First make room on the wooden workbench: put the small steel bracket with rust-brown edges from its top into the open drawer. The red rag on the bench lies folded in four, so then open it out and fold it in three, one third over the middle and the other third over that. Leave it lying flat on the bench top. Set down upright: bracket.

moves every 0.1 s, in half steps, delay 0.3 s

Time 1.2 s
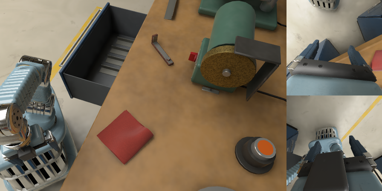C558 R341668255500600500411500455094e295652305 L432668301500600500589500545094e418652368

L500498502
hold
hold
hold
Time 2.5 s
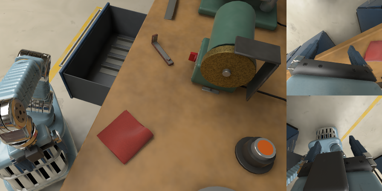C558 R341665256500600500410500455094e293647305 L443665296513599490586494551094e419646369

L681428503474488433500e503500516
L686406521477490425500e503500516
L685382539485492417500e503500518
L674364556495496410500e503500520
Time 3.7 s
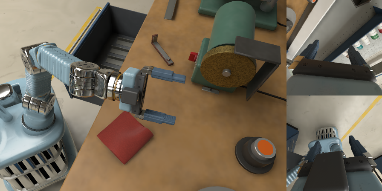C558 R341665256500600500410500455094e293647305 L530605314595490472506414551094e421646377

R498498500 L505490520567512456500e507502516
L503512520566512464500e505502514
L503536522565510474500e505504514
L501546522559510482500e503502516
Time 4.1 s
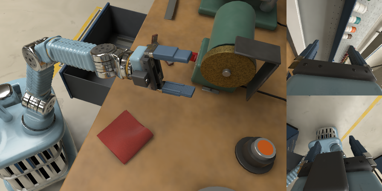C558 R341665256500600500411500455094e293647305 L534593320583468454469406511094e422646382

L501554522553508489500e503502514
L501554522546508493500e503502510
L501548522536506498500
L501538522528504500500
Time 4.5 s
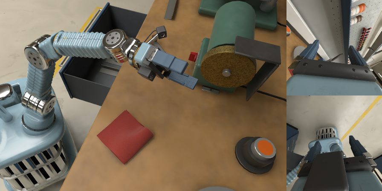C558 R341665256500600500411500455094e293647305 L535601325574479436452416473094e423647385

L497524514518502501500
L496512508508502500500
hold
hold
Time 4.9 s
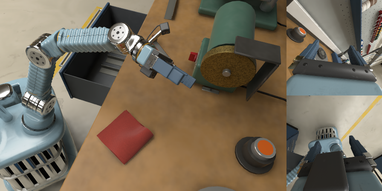C558 R341665256500600500411500455094e294647305 L536610328571493430449425457094e423647387

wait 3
L494492502
hold
L494492502
hold
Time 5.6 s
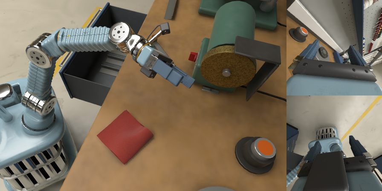C558 R341665256500600500411500455094e294647305 L536612329570495429449427454094e423647387

hold
hold
L495510520506494506500
L493520543513490511500
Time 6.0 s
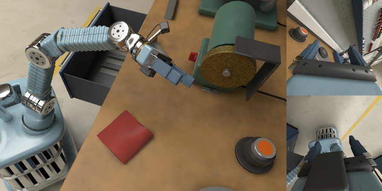C558 R341665256500600500410500455094e294647305 L536611329570495429449427454094e423647387

L487522553515488513500
L490524559515488513500
L486534573521484517500
L484546599528478524500
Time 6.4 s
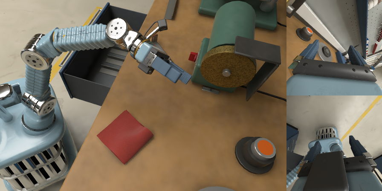C558 R341665256500600500410500455094e294647305 L535614335573503432455427448094e420646384

L481554613532474528500
L481558617532472528500
L479558621532472530500e499500486
L477556620532472530500e508502496
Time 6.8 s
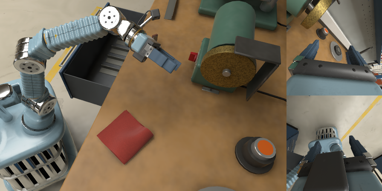C558 R341665256500600500411500455094e294647305 L533623351580523444472432432094e415644378

L477556622534472530500e514504499
L477556622534474530500e520508499
L477554622532474528500e530510492
L475556624532472528500e537514486
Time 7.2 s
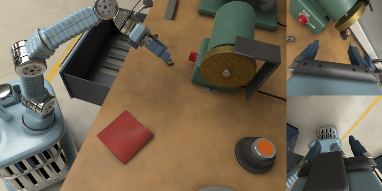C558 R341665256500600500410500455094e293647305 L529635376581549468500446416094e414644374

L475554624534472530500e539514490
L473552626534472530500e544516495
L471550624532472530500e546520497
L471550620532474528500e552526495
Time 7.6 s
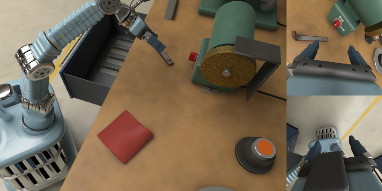C558 R341665256500600500411500455094e294647305 L524647401573569497525469408094e419646373

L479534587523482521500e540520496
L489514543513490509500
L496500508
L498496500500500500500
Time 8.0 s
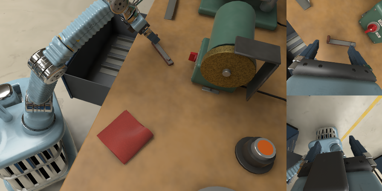C558 R341665256500600500410500455094e294647305 L519657425555579525545497411094e428650372

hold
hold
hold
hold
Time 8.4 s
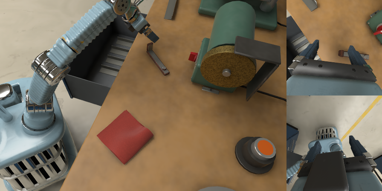C558 R341665256500600500411500455094e293647305 L519658428553580529547500412094e431651371

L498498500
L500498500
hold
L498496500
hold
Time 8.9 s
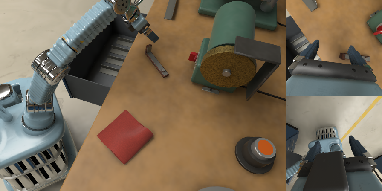C558 R341665256500600500411500455094e294647305 L519658428553580529547500412094e431651372

hold
L503502478495498510489
L507508457489496521475e541522520
L505518458487496523500e545524517
L502528468489498519481e533520510
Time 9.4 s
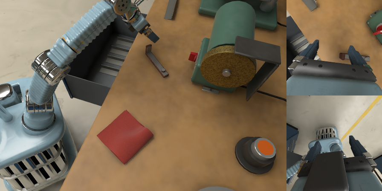C558 R341665256500600500411500455094e293647305 L519659427552580528547500412094e431651371

L501534480491500515500e518512503
L499536486493500510487e512508495
L499534490493500510500e510508495
L498532492495500510500
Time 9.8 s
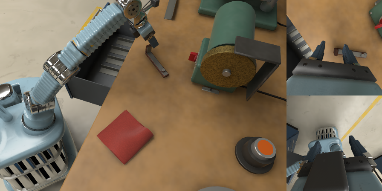C558 R341665256500600500410500455094e293647305 L520664419539589523549501413057e438655375

L498518498
L498506498498500502500
hold
L496496500500500500460
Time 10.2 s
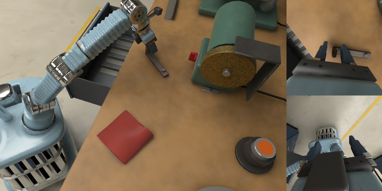C558 R341665256500600500411500455094e293647305 L521671417532593519549501413044e440656374

L496496502500500500460
L498496500500500500460
hold
hold
